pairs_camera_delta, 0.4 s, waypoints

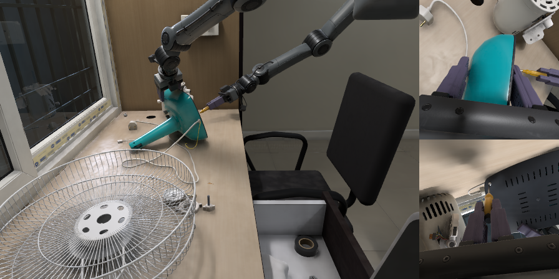R 4 -152 1323, -84 52 -19, 33 21 -92, 12. L -161 -182 1169, -9 44 89, 84 -45 31, 60. Base. Camera 461, -3 -92 -40

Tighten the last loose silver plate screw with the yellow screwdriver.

R: position x=+3 y=+0 z=+1 rotation rx=+42.6 ry=-27.2 rz=+9.0 grip=-12 | L: position x=+8 y=+8 z=+5 rotation rx=+0.6 ry=+1.8 rz=-1.7 grip=-36 | base forward=+0 left=+0 turn_left=+0.0
